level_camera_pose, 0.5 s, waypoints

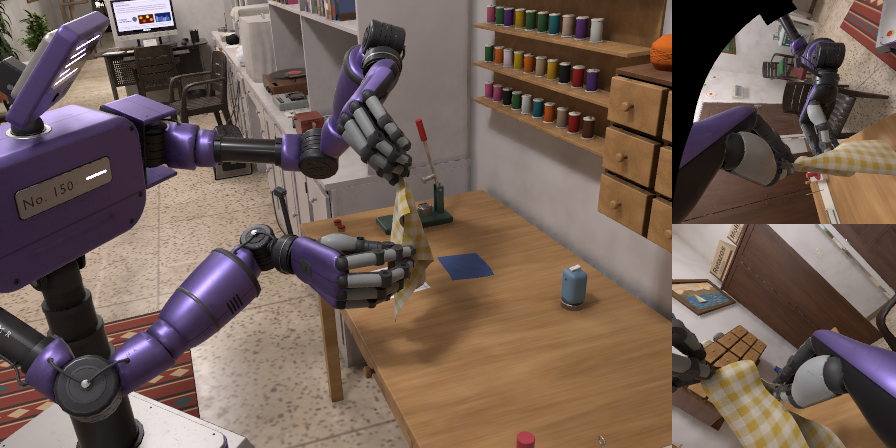R 89 599 1120, 99 3 12, 12 0 -99, 0, tips 26 71 219, 37 93 221, 7 93 220, -22 88 213, -49 92 191. L 91 434 1191, 43 71 -56, 79 1 61, 0, tips 24 -73 217, 37 -94 222, 7 -85 218, -22 -88 213, -48 -92 191. Camera 860, -4 42 91, 100 9 0
R522650530599503512512500401000t500500500i500500500m500500500r500500500l500500500 L523609548543571444579501561000t500500500i500500500m500500500r500500500l500500500

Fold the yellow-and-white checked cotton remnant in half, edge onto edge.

Rt503532488i498480492m501491496r500501500 Lt505475491i498521492m501505497r500499500
